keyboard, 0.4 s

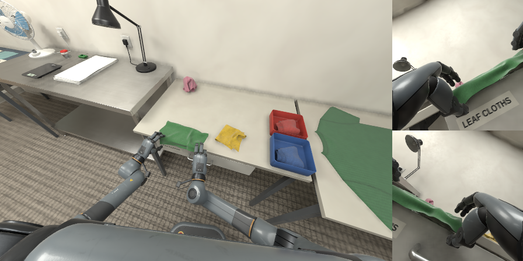R 10 623 374, 4 49 87, 15 -86 48, 58, tips 17 9 124, 27 84 125, 6 85 125, -13 40 67. L -201 627 441, 49 50 71, -18 86 -47, 58, tips 16 -10 124, 27 -84 125, 6 -84 125, -13 -40 66. Base. Head 6 50. Camera 1422, 0 77 64, 100 0 0

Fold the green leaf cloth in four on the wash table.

R> d4 w9 l1 L> d3 f1 w8
